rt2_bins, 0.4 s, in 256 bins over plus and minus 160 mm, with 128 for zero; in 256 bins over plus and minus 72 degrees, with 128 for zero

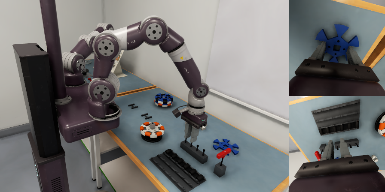R 350 -394 164, 0 1 -100, 1 100 1, 23. L 309 327 13, -1 0 -100, 1 100 0, 66. Base. Camera -246 -859 669, 54 73 -41, 81 -58 4

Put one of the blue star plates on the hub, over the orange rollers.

0 128 128 128 128 128 128 192 129 121 144 128 128 128 104 128 128 128
